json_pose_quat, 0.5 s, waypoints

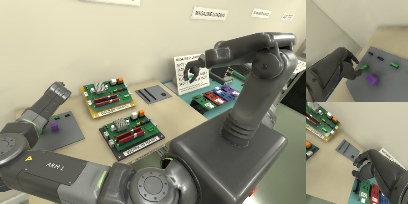R 412 -329 251, 0 0 -100, 100 0 0, 15, tips 15 32 125, 24 61 126, 6 62 125, -10 41 66, -22 39 59. L 596 379 57, 2 4 -100, -44 -90 -5, 10, tips 15 -29 124, 15 -66 125, 6 -43 74, -10 -40 66, -21 -39 59. Camera -52 347 638, 58 -56 -59, -59 -79 16
{"right": {"position": [0.412, -0.329, 0.251], "rotation": [0.000, -0.706, -0.708, 0.002], "gripper": 0.015, "thumb": [0.015, 0.032, 0.125], "index": [0.024, 0.061, 0.126], "middle": [0.006, 0.062, 0.125], "ring": [-0.010, 0.041, 0.066], "little": [-0.022, 0.039, 0.059]}, "left": {"position": [0.596, 0.379, 0.057], "rotation": [0.023, -0.974, 0.226, -0.005], "gripper": 0.010, "thumb": [0.015, -0.029, 0.124], "index": [0.015, -0.066, 0.125], "middle": [0.006, -0.043, 0.074], "ring": [-0.010, -0.040, 0.066], "little": [-0.021, -0.039, 0.059]}}

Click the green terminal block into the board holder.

{"right": {"position": [0.413, -0.330, 0.251], "thumb": [0.015, 0.031, 0.125], "ring": [-0.010, 0.041, 0.065], "little": [-0.021, 0.039, 0.059]}, "left": {"position": [0.603, 0.375, 0.032], "rotation": [0.023, -0.972, 0.233, -0.005], "gripper": 0.011, "index": [0.015, -0.065, 0.125], "middle": [0.007, -0.043, 0.073]}}
